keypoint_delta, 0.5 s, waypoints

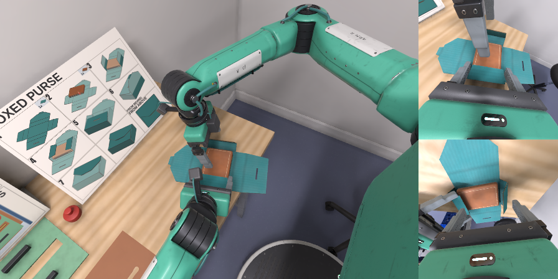R -26 562 366, 26 97 -5, 20 0 98, 110. L -26 600 283, 16 57 80, 98 0 -19, 80. Base. Camera 645, -5 82 57, 100 6 0

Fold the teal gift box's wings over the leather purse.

R499505499 L500500500496500500505500499 B500500500
